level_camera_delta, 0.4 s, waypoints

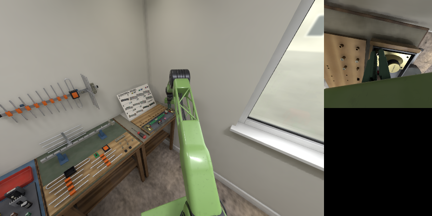R 88 745 1077, 0 100 0, 97 0 -26, 7. Base. Camera 761, 0 56 83, 100 0 0

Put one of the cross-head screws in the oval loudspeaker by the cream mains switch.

R500502500500500500493 B500500500
